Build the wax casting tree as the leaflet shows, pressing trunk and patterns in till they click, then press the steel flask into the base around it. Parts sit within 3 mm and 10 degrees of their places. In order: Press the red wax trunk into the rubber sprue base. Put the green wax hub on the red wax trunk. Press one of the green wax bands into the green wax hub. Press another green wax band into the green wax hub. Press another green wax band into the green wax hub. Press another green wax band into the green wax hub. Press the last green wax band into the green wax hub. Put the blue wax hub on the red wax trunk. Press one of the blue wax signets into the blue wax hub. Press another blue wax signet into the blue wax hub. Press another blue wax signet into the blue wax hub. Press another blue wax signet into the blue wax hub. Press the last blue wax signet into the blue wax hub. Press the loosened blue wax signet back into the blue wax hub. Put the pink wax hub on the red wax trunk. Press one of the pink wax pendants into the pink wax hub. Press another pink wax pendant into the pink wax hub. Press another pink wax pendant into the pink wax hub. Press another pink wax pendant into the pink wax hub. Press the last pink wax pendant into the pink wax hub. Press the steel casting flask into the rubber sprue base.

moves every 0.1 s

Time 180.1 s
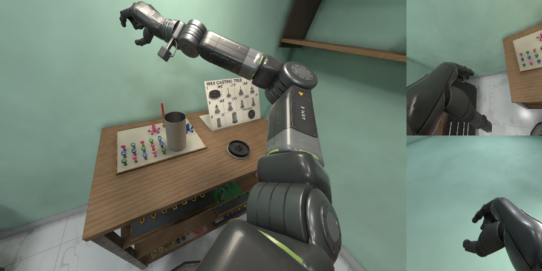C540 R444515389428548551444417499025t515519625i515574625m507544574r490540566l478539560e564532339 L431507269500600499575500434096t515512623i521394624m504394625r487393622l472396602e409500199 E451537

R522542538467518487500
R525536531472516486500
R526534524475514486500
R526531515476512486500
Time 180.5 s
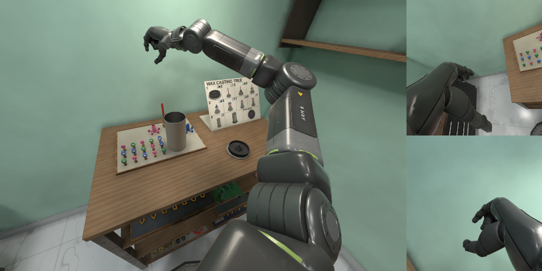C540 R453529400446574541436433537025t515519625i515574625m507544574r490540566l478539560e564532339 L431507269500600499575500434096t515512623i521394624m504394625r487393622l472396602e409500199 E451537

R525530508477510487500e491500503
R524526502478507488500e492502503
R523525498479505489500
R521521494481504490500
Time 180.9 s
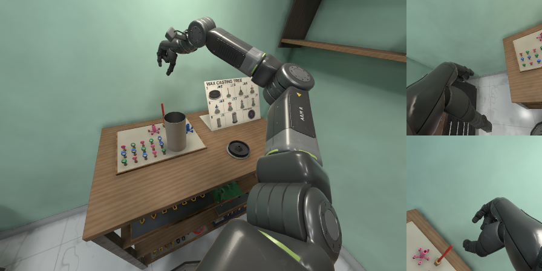C540 R463541402463591520432459561025t515519625i515574625m507544574r490540566l478539560e563533340 L431507269500600499575500434096t515512623i521394624m504394625r487393622l472396602e409500199 E451537

R519519491482503491500
R517515489483501492500
R515512488485500492500
R513509488487500493500
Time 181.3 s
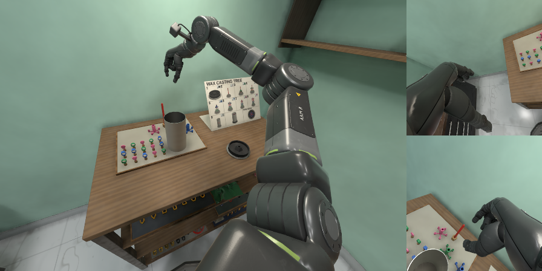C540 R471549397475597497430484570025t515519625i515574625m507544574r490540566l478539560e563533340 L431507269500600499575500434096t515512623i521394624m504394625r487393622l472396602e409500199 E451537

R512508488489500494500
R510506489490499496500
R509504491492499497500
R507503493494499497500
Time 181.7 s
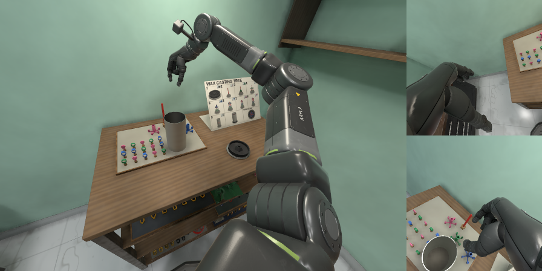C540 R475551393480597484429497570025t515519625i515574625m507544574r490540566l478539560e562533340 L431507269500600499575500434096t515512623i521394624m504394625r487393622l472396602e409500199 E451537

R505502494496500498500
R502501495498500499500
hold
hold
R500496499
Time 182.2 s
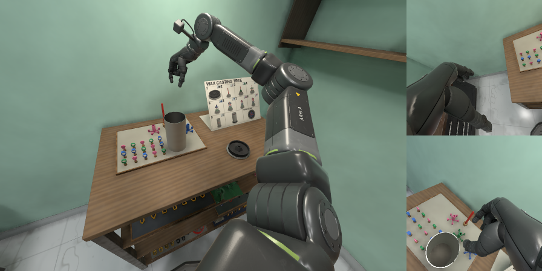C540 R476551392482597482429500570025t515519625i515574625m507544574r490540566l478539560e562533340 L431507269500600499575500434096t515512623i521394624m504394625r487393622l472396602e409500199 E451537

R499496501500501500500
R497506506498505502500
R494522511497509503500
R492539517496513505500
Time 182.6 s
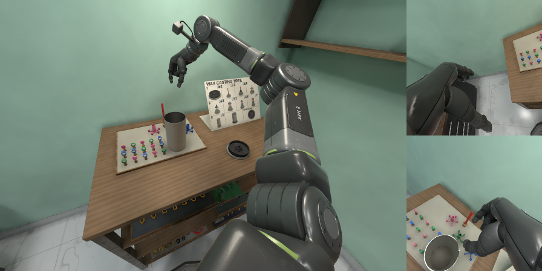C540 R475552394480596481432500573025t515519625i515574625m507544574r490540566l478539560e561534341 L431507269500600499575500434096t515512623i521394624m504394625r487393622l472396602e409500199 E451537

R491548521495515507500
R491553524495517508500
R491552525496517508500
R491552527496517508500e486514506
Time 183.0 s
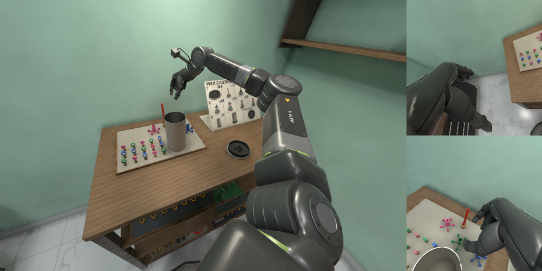C540 R471571403467592480448500585025t515519625i515574625m507544574r490540566l478539560e561541343 L431507269500600499575500434096t515512623i521394624m504394625r487393622l472396602e409500199 E451537

R491549528497517508500
R488547530497518509500
R484545530498518509500
R481544527499517509500
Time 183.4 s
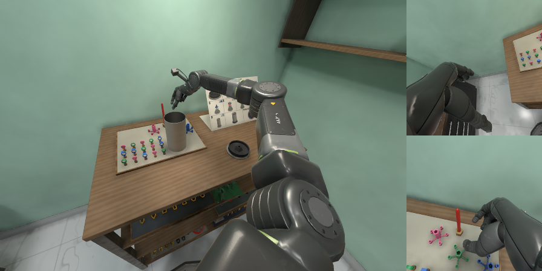C540 R465592417452586485472501596025t515519625i515574625m507544574r490540566l478539560e554546345 L431507269500600499575500434096t515512623i521394624m504394625r487393622l472396602e409500199 E451537

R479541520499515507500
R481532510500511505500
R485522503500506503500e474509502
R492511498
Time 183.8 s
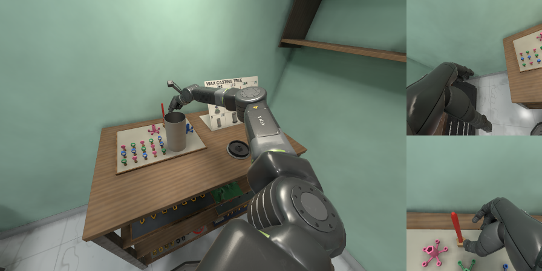C540 R458606423444582492486501599025t515519625i515574625m507544574r490540566l478539560e544551347 L431507269500600499575500434096t515512623i521394624m504394625r487393622l472396602e409500199 E451537

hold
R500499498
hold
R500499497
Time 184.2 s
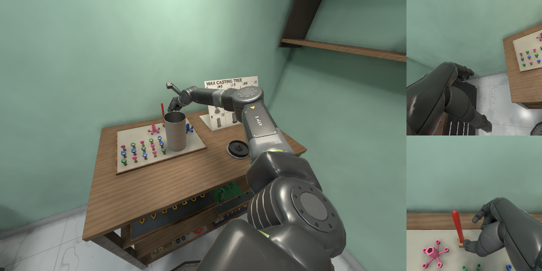C540 R457607424443582492487501599025t515519625i515574625m507544574r490540566l478539560e543551347 L431507269500600499575500434096t515512623i521394624m504394625r487393622l472396602e409500199 E451537

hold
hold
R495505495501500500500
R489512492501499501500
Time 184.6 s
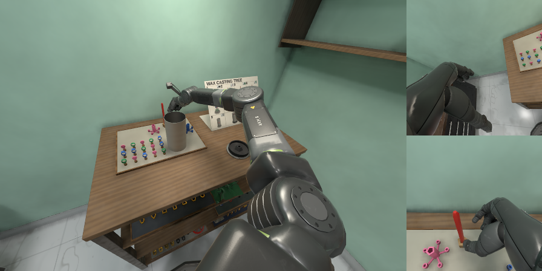C540 R456607423443582492487500599025t515519625i515574625m507544574r490540566l478539560e543551347 L431507269500600499575500434096t515512623i521394624m504394625r487393622l472396602e409500199 E451537

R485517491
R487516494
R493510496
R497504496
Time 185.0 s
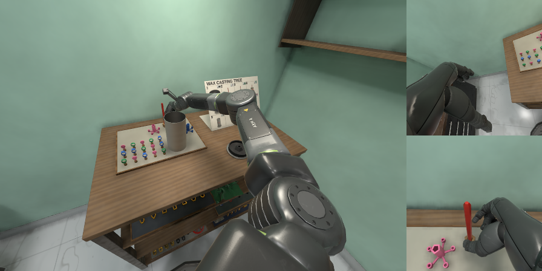C540 R451614422443582492486500599025t515519625i515574625m507544574r490540566l478539560e539554347 L431507269500600499575500434096t515512623i521394624m504394625r487393622l472396602e410500199 E451537

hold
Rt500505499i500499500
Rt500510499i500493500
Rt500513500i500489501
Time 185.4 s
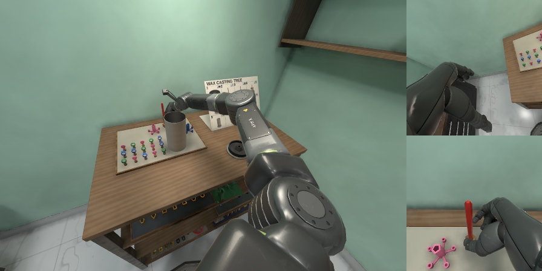C540 R451614422443582492486500599019t515524624i515572625m507544574r490540566l478539560e538554347 L431507269500600499575500434096t515512623i521394624m504394625r487393622l472396602e410500199 E451537

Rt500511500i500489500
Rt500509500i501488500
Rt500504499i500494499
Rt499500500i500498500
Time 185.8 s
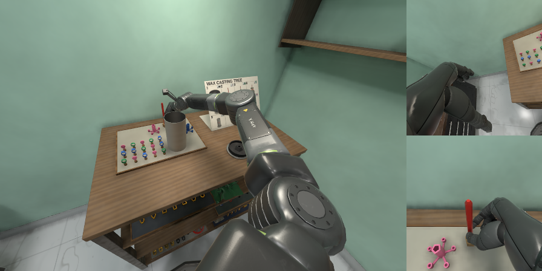C540 R451614422443582492486500599001t515535624i516559626m507544574r490540566l478539560e538554347 L431507269500600499575500434096t515512623i521394624m504394625r487393622l472396602e410500199 E451537

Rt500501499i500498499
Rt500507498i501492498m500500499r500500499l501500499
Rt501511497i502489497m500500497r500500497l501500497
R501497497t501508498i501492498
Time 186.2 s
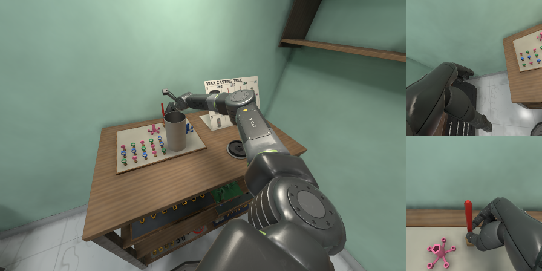C540 R451614422443582492486500599000t515537624i516556625m507544573r490540564l479540558e538554347 L431507269500600499575500434096t515512623i521394624m504394625r487393622l472396602e410500199 E451537

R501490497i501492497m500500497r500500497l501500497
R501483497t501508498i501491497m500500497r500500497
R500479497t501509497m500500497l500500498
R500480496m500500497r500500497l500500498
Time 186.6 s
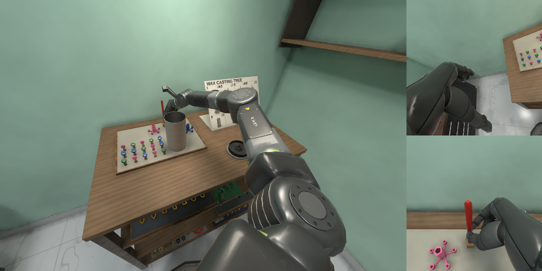C540 R451609422443582492486500599000t515537624i516556625m507544569r490540561l479540555e540552347 L431507269500600499575500434096t515512623i521394624m504394625r487393622l472396602e410500199 E451537

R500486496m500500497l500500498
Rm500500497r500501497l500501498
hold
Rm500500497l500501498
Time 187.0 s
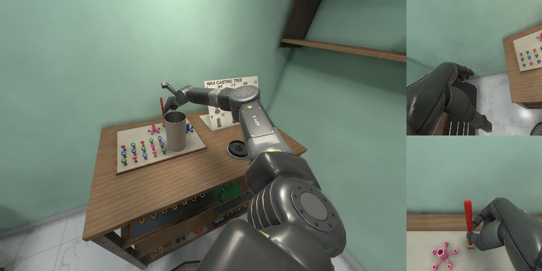C540 R451606422443582492486500599000t515537624i516556625m507544565r490541557l479541552e540551347 L431507269500600499575500434096t515512623i521394624m504394625r487393622l472396602e410500199 E451537

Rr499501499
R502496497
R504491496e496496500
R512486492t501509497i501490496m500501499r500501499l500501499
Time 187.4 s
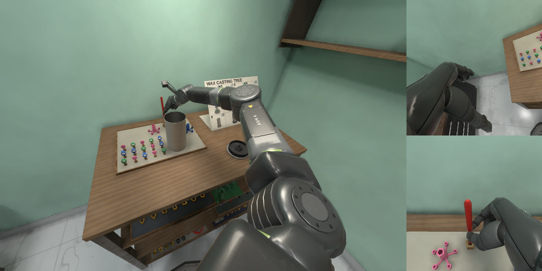C540 R452604421443582492486500599000t515537624i516556625m507544563r490541557l478541551e541550347 L431507269500600499575500434096t515512623i521394624m504394625r487393622l472396602e410500199 E451537

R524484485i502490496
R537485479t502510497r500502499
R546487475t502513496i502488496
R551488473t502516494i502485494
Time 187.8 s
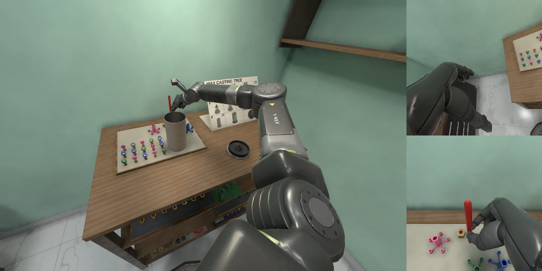C540 R466599414443582493486499599000t515537624i516556625m507545562r490543556l478542550e557546345 L431507269500600499575499434096t515512623i521394624m504394625r487393622l472396602e409500199 E451537

R553490473t502518493i503482492
R554491474t502516494i503483493
R554493474500500500500t502515495i503485494
R555494475
